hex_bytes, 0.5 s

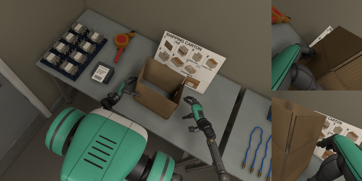R 379 1119 412, -37 82 43, 6 -44 89, 96, tips 15 -12 123, 21 101 126, 4 106 125, -12 107 121, -27 102 103. L 102 1148 555, 100 1 8, 8 1 -100, 96, tips 15 12 123, 21 -106 124, 4 -106 125, -12 -107 122, -28 -104 102. Base. Camera 2122, 7 91 42, 100 -8 0

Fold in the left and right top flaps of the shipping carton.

7AB86771491C816427000800800800800800800800800800800800800800800800800800800800800800000800800800800800800800800800800800800800800800800800800
